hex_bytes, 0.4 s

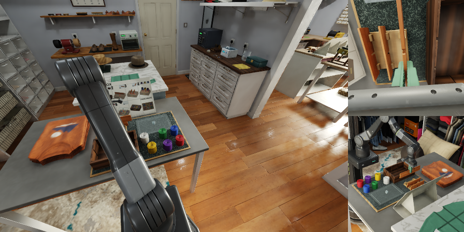R -403 585 643, 0 100 0, 33 0 -95, 5. Base. Camera 728, 0 65 76, 100 0 0

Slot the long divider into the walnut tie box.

7E5AED77280280380DFFF800800800
